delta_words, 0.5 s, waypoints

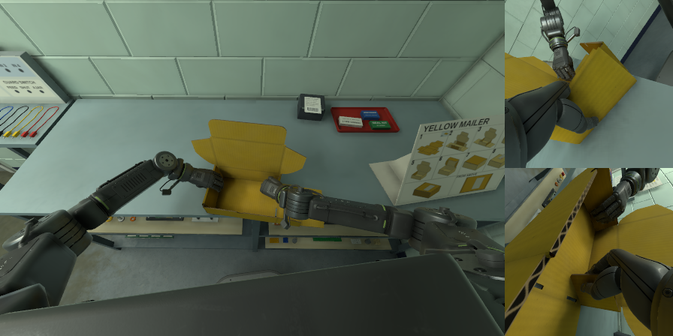R 70 628 322, 21 85 47, -89 -4 46, 0, tips 12 33 104, 18 43 106, 5 42 103, -10 41 102, -24 40 92. L -148 637 334, 24 96 15, -96 21 21, 19, tips 13 -31 104, 18 -61 105, 4 -62 104, -10 -62 102, -23 -65 92. Base. Head -7 56. Camera 1460, 0 83 56, 100 0 0

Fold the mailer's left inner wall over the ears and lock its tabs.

R down 12 tipnear 1t506535478i497478488m499492495r501497498l501499499 L down 14 tipaway 1 cw 1 tipright 2 close 13t502483494i500501500m500498501r500500500l500500500 B500500500
